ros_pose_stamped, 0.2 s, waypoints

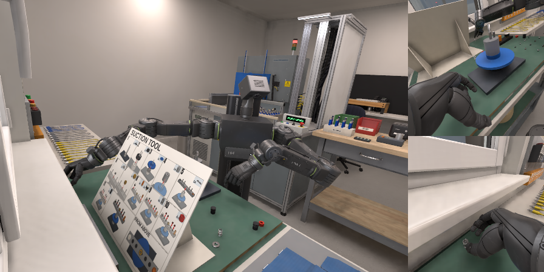R 530 -691 856, 61 -19 -77, -31 -95 0, 22, tips 12 22 104, 20 57 105, 5 57 105, -8 34 55, -18 33 50. L 409 -74 867, -34 -19 -92, -50 87 0, 38, tips 13 -5 105, 13 -73 105, 5 -37 62, -9 -34 55, -18 -32 50. Base. Camera 1202 -182 1273, -96 -3 -27, -5 100 8
right_pose: {position: {x: 0.5301, y: -0.6911, z: 0.8557}, orientation: {x: 0.929, y: -0.145, z: 0.337, w: 0.052}}
right_gripper: {position: 0.0219}
right_thumb: {thumb_x: 0.0124, thumb_y: 0.0224, thumb_z: 0.1041}
right_index: {index_x: 0.0198, index_y: 0.0569, index_z: 0.1052}
right_middle: {middle_x: 0.0049, middle_y: 0.0568, middle_z: 0.1047}
right_ring: {ring_x: -0.0083, ring_y: 0.0336, ring_z: 0.0555}
right_little: {little_x: -0.0181, little_y: 0.0329, little_z: 0.0501}
left_pose: {position: {x: 0.4085, y: -0.0741, z: 0.8674}, orientation: {x: 0.255, y: -0.946, z: 0.049, w: 0.192}}
left_gripper: {position: 0.0376}
left_thumb: {thumb_x: 0.0130, thumb_y: -0.0048, thumb_z: 0.1049}
left_index: {index_x: 0.0129, index_y: -0.0732, index_z: 0.1054}
left_middle: {middle_x: 0.0053, middle_y: -0.0368, middle_z: 0.0620}
left_ring: {ring_x: -0.0087, ring_y: -0.0340, ring_z: 0.0553}
left_little: {little_x: -0.0183, little_y: -0.0323, little_z: 0.0497}
base: {forward: 0.0000, left: 0.0000, turn_left: 0.000}

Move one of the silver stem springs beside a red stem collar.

right_pose: {position: {x: 0.5449, y: -0.6949, z: 0.8362}, orientation: {x: 0.929, y: -0.146, z: 0.337, w: 0.052}}
right_gripper: {position: 0.0217}
right_thumb: {thumb_x: 0.0123, thumb_y: 0.0216, thumb_z: 0.1037}
right_index: {index_x: 0.0197, index_y: 0.0570, index_z: 0.1051}
right_middle: {middle_x: 0.0049, middle_y: 0.0569, middle_z: 0.1047}
right_ring: {ring_x: -0.0082, ring_y: 0.0338, ring_z: 0.0547}
right_little: {little_x: -0.0179, little_y: 0.0329, little_z: 0.0502}
left_pose: {position: {x: 0.4088, y: -0.0742, z: 0.8672}, orientation: {x: 0.255, y: -0.946, z: 0.049, w: 0.192}}
left_gripper: {position: 0.0378}
left_thumb: {thumb_x: 0.0131, thumb_y: -0.0044, thumb_z: 0.1049}
left_middle: {middle_x: 0.0053, middle_y: -0.0365, middle_z: 0.0622}
left_ring: {ring_x: -0.0088, ring_y: -0.0341, ring_z: 0.0554}
left_little: {little_x: -0.0180, little_y: -0.0323, little_z: 0.0498}
